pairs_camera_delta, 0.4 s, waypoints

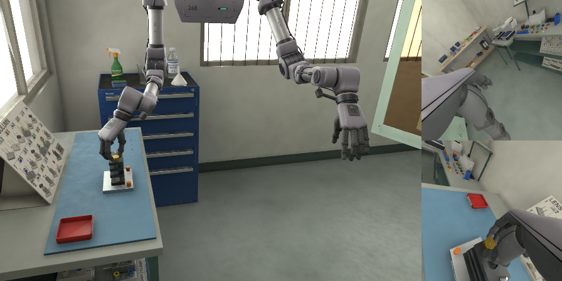R -351 59 1220, 0 91 41, -62 32 -72, 19, tips 14 29 124, 22 64 125, 5 62 123, -12 43 55, -28 40 51. L 408 23 1038, -3 91 41, 0 -41 91, 96, tips 15 12 123, 26 -105 124, 5 -106 125, -16 -106 122, -40 -102 103. Base. Camera 703, 3 -91 -41

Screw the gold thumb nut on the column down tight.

R: position x=+0 y=+1 z=-1 rotation rx=-1.1 ry=+43.9 rz=+20.6 grip=-15 thumb thumb_x=+4 thumb_y=+17 thumb_z=-5 index index_x=-1 index_y=-9 index_z=-3 middle middle_x=+0 middle_y=-4 middle_z=-1 ring ring_x=+0 ring_y=+0 ring_z=+0 little little_x=+0 little_y=+0 little_z=+0 | L: position x=+0 y=+0 z=-1 | base forward=+0 left=+0 turn_left=+0.0
